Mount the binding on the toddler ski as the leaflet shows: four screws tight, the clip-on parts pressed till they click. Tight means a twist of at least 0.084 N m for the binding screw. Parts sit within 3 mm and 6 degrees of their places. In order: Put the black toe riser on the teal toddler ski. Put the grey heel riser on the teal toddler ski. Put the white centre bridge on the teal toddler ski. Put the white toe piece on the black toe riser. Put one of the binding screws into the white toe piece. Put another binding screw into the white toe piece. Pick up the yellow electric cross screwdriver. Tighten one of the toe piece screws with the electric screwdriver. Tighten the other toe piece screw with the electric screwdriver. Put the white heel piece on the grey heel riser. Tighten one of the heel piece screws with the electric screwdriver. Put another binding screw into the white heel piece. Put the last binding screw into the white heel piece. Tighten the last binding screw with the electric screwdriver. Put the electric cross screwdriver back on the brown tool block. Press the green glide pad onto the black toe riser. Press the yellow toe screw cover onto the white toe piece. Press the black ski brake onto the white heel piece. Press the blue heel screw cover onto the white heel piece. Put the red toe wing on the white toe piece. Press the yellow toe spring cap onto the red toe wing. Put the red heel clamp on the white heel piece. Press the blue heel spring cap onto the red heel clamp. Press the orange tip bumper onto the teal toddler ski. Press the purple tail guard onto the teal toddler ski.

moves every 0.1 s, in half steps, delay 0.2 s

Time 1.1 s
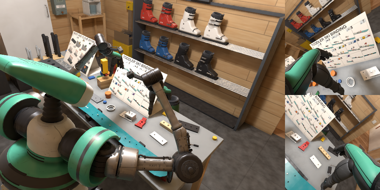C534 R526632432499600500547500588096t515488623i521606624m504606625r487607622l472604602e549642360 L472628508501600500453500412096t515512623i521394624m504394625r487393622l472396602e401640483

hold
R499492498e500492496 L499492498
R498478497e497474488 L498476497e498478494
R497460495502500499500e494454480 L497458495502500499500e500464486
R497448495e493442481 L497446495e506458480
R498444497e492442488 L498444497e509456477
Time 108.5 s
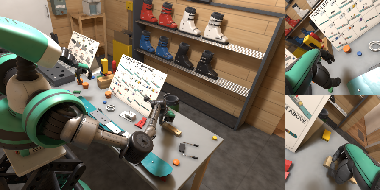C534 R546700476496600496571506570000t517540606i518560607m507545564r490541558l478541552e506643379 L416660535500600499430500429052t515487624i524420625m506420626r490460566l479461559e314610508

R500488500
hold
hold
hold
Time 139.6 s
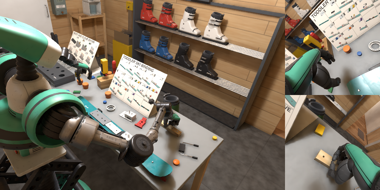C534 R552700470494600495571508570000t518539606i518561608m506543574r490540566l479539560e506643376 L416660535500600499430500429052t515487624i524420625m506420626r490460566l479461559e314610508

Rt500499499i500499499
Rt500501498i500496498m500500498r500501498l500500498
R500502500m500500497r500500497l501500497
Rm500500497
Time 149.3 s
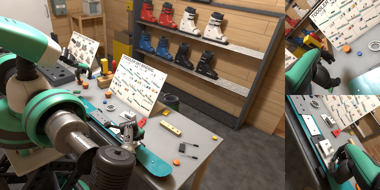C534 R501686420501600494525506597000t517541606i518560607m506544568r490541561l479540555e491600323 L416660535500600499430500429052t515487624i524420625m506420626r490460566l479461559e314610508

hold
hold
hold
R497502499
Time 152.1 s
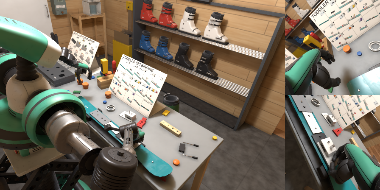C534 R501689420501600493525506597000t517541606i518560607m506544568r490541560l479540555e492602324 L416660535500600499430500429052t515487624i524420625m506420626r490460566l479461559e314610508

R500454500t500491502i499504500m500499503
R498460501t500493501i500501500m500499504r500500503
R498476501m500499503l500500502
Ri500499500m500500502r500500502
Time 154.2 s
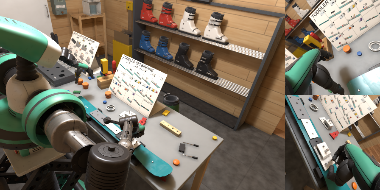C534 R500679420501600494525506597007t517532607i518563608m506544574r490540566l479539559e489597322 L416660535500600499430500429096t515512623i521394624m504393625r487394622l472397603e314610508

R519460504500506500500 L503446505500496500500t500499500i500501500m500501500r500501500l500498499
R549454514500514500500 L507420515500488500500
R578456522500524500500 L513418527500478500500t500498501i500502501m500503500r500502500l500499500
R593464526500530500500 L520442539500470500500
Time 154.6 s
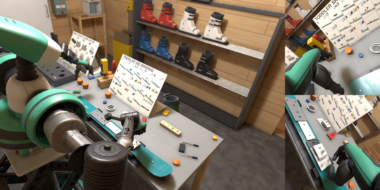C534 R503674421500600494528506596007t517532607i518563608m506544574r490540566l479539559e488595321 L417653536500600500431500427096t515512623i521395624m504394625r487394622l472397603e315610509

R588472527503534501500 L523470547498464501500t500497501i500503501m500503500r500503500l500502501
R567472524504536500500 L522488550500460500500
R540472518506536498500 L519494549500460500500t500497501i500502500r500503500
R511472514507536496500 L519496549500460500500t500494502i500503501m500502501l500501501
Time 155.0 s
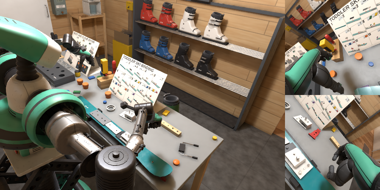C534 R521667426498600495548506588007t517532607i518563608m506544574r490540566l479539559e493602324 L420642545500600499449499414096t515509624i521398625m504397625r487397622l472398603e323610515

R495476510505530497500 L521496548500462500500t500498500i500501500m500501500r500500499l500498499
R490482506505522497500 L521496548503462501500t500497501i500502501m500501500r500502500l500502501
R492490503503514498500 L522496550503460501500t500491502i500505501m500503500r500503500l500504502e558498520
L522496550500460500500t500499500i500502500m500503500l500502501
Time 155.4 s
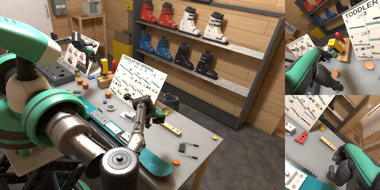C534 R523661429499600499567501574007t517532607i518563608m506544574r490540566l479539559e496607327 L425641555501600498476499403090t515505625i521401626m504399625r487399622l472398603e334612521

L521494548500460500500t500500499i500501499m500505500r500504500l500502501
R500500500 L521496548503462501500i500500499
L521496548503462501500t500500499i500502499m500504500r500503500l500502501
L521496548500460500500t500501500i500499500m500501500
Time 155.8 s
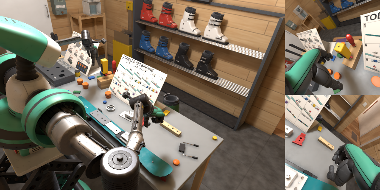C534 R523660429500600500570500571007t517532607i518563608m506544574r490540566l479539559e496606327 L429640566501600499505499400084t515502625i521403626m504403625r487403622l473403606e347612525

L522494550500460500500t500494501i500502501m500502500r500503500l500502501
L522494550503462501500t500497500i500504500m500503500
L521496548503462501500i500503499m500504500r500503500l500502501
L520496546503462501500t500500499i500501499
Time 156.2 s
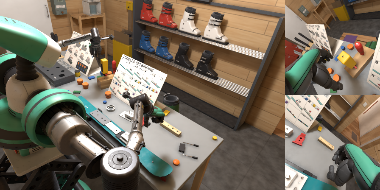C534 R523660429500600500570500571007t517532607i518563608m506544574r490540566l479539559e496607327 L434639576501600499533498406080t515500625i521405626m504406625r487406622l473405607e361611526

L516500540503468501500t500498500i500502500m500502500r500502500l500502501
L510512527502480499500t500496500i500504500m500502500
L504518514502490499500t499500500i500501500m500501500
L500512504t500497500i500502500m500501500
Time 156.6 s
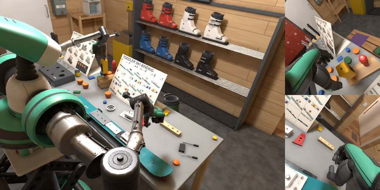C534 R523660429500600500570500571007t517532607i518563608m506544574r490540566l479539559e496607327 L438639585501600500555499417074t515498625i521409625m504409625r488409622l472407608e377609525

Lt500500499i500499500m500499500
hold
L500500500t500501500
L504506500
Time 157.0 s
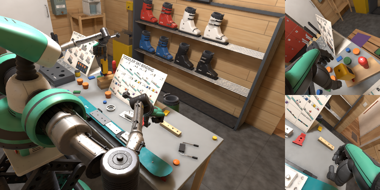C534 R523660429500600500570500571007t517532607i518563608m506544574r490540566l479539559e496607327 L438641586501600500557499418071t515496624i521410625m504410625r488409622l472408608e379610524

R500500500 L514516500499498503500
L520532502e525502494
L514550500501500502500
L503560501
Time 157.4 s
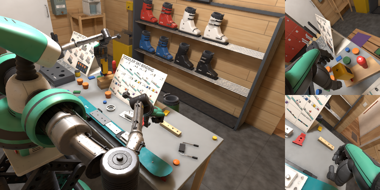C534 R523660429500600500570500571007t517532607i518563608m506544574r490540566l479539559e496607327 L440644587500600500558500419072t515497625i521410625m504409625r488409622l472408608e381610524

L498564501
L497558499
L499548498
L500534500
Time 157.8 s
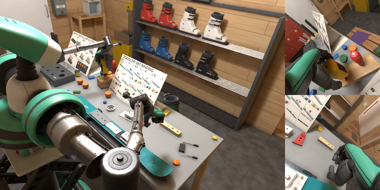C534 R523660429500600500570500571007t517532607i518563608m506544574r490540566l479539559e496607327 L441656587500600500558500418072t515496625i521410625m504409625r488409622l472408608e382615524

L500516500
hold
hold
Lt500496500i500505500m500504500r500504500l500504501
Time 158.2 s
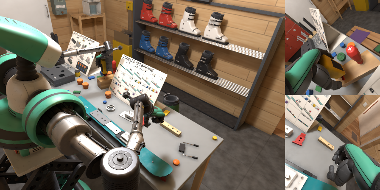C534 R523660429500600500570500571007t517532607i518563608m506544574r490540566l479539559e496607327 L441662587500600500558500418072t515496625i521410625m504409625r488409622l472408608e382618524

Lm500505500r500505500l500505501
Lt500496500i500505500m500505500r500505500l500506501
Lt500496500i500505500m500505500r500505500l500505500
Lt500496500i500505500m500505500r500505500l500504500
Lt500496500i500505500m500505500r500505500l500504500
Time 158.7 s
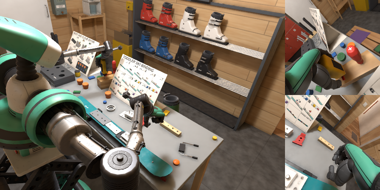C534 R523660429500600500570500571007t517532607i518563608m506544574r490540566l479539559e496607327 L441662587500600500558500419064t515493625i521414625m504414625r488414622l473414609e381618524

Lt500496500i500505500m500505500r500505500l500504500
Lt500496500i500505500m500505500r500505500l500504500
Lt500496500i500505500m500505500r500505500l500504500
Lt499496500i500505500m500505500r500505500l500504500
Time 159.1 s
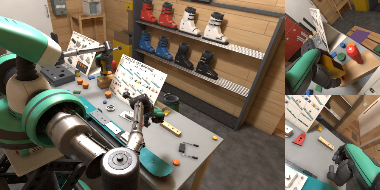C534 R523660429500600500570500571007t517532607i518563608m506544574r490540566l479539559e496607327 L441662587500600500558500419053t515488625i521421625m504420625r488420622l473419609e381618524

Lt499496500i500505500m500505500r500505500l500504500
Lt500495500i501500500m500505500r500505500l500504500
Lt500495500i500499500m500505500r500505500l500504500
Li500503499m500501499r500505500l500505500
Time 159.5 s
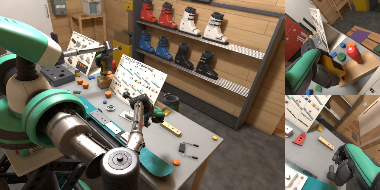C534 R523660429500600500570500571007t517532607i518563608m506544574r490540566l479539559e496607327 L441662587500600500558500419042t515483625i521426625m504426626r488427622l472424609e381618524

Lt501482496i500511498m500505498
Lt503469491i500517496m500509497
Lt504463487i499520495m500512496
Lt503465487
